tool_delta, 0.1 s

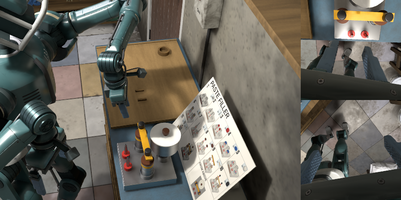R -227 838 567, 0 100 0, -30 0 -95, 110. L -54 935 889, 21 98 1, 2 1 -100, 42. Base. Camera 1227, 2 71 71, 100 -3 0

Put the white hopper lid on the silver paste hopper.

done
